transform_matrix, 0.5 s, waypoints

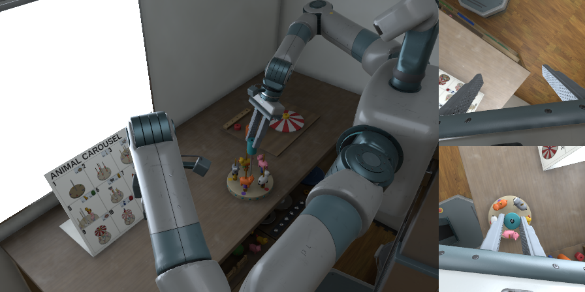R 458 -96 967, 16 26 -95, 84 -54 0, 33. L 384 481 1154, 0 0 -100, -55 83 0, 128. Base. Camera 19 877 1818, 39 -67 -63, -86 -50 -1
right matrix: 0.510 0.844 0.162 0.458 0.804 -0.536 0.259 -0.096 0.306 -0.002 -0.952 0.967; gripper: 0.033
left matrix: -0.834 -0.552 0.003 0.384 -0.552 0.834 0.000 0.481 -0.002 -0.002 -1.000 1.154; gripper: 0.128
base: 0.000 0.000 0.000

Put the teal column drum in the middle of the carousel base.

right matrix: 0.510 0.844 0.163 0.459 0.803 -0.536 0.261 -0.095 0.308 -0.002 -0.951 0.890; gripper: 0.024
left matrix: -0.834 -0.552 0.002 0.384 -0.552 0.834 0.000 0.481 -0.002 -0.001 -1.000 1.154
